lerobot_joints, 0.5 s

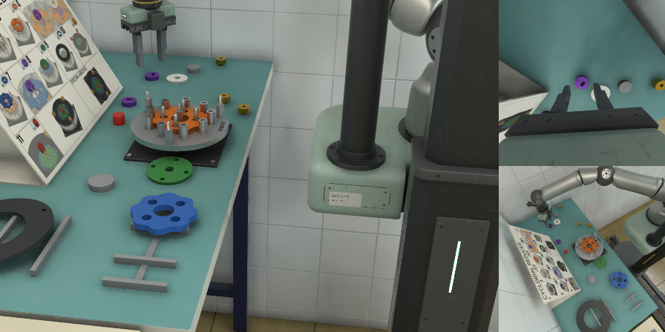R joints -42 74 47 44 -46 75 29, 422 605 49, 0 0 -100, 70 -71 0, 44. Torso joints 532. Camera -1028 182 614, 86 12 -49, 14 -99 1
{"j1.pos": -42.5, "j2.pos": 74.3, "j3.pos": 46.6, "j4.pos": 43.6, "j5.pos": -46.5, "j6.pos": 74.9, "j7.pos": 29.1, "grip.pos": 40, "t1.pos": 532.3}

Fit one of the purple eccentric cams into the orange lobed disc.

{"j1.pos": -42.6, "j2.pos": 75.8, "j3.pos": 45.9, "j4.pos": 43.7, "j5.pos": -46.7, "j6.pos": 73.2, "j7.pos": 28.7, "grip.pos": 40, "t1.pos": 532.3}
